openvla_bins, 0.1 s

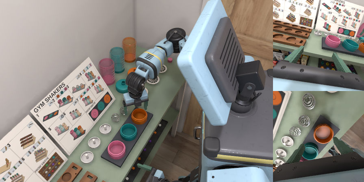R -5 97 1267, 0 68 74, 95 -23 22, 96. L -10 373 1077, -83 -13 54, 49 -65 59, 96. Base. Camera 1106, 0 -68 -74

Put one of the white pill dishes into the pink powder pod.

110 137 121 128 128 128 223 128 128 128 128 128 128 223 128 128 128
